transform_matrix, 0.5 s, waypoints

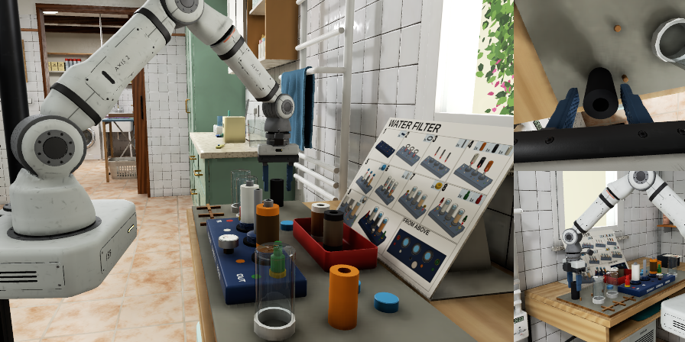R 527 327 67, 0 0 -100, -100 -3 0, 53. Base. Camera 422 -761 309, 4 98 -18, 100 -4 0
matrix: 0.028 -1.000 -0.003 0.527 -1.000 -0.028 -0.001 0.327 0.001 0.003 -1.000 0.067; gripper: 0.053
base: 0.000 0.000 0.000

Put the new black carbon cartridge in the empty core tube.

matrix: 0.028 -1.000 -0.004 0.528 -1.000 -0.028 -0.001 0.327 0.001 0.004 -1.000 0.067; gripper: 0.026
base: 0.000 0.000 0.001
